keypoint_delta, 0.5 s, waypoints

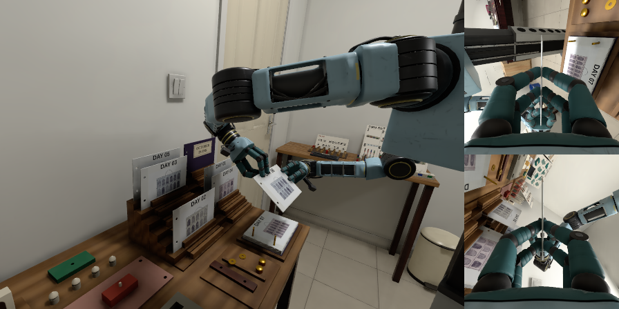R 206 271 712, -63 -10 -77, 49 -82 -30, 0, tips 19 -5 132, 19 9 131, -19 8 131, -19 -6 131. L 114 241 639, 70 57 -42, -49 82 29, 0, tips 18 5 129, 19 -6 130, -19 -6 130, -19 5 130. Base. Camera 454, 2 28 96, 100 -8 0

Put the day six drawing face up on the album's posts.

R500502501500503500499502500t500532476i500457462m500457462r500542462 L485475509480527513499506501t500513502i500487501m500486501r500514501 B500500500
